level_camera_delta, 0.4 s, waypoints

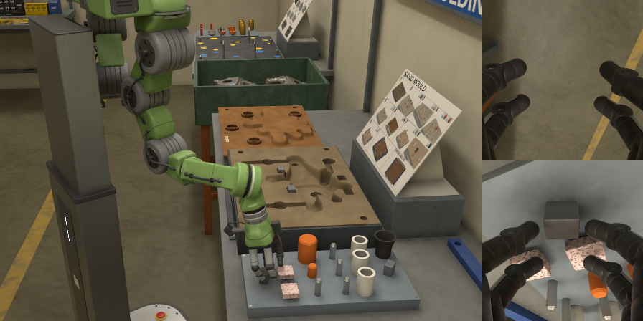R 75 816 1067, 26 96 -6, 24 0 97, 39, tips 18 -28 147, 18 27 147, -18 27 146, -18 -27 146. L -508 695 1977, 0 100 0, -97 0 -26, 63, tips 18 39 147, 18 -39 147, -18 -39 147, -18 39 147. Base. Camera 891, 0 43 90, 100 0 0

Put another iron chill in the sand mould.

R500502500500500500492t500506500i500494500m500495500r500505500 L500500500t500499500i500500500m500500500r500500500 B500500500
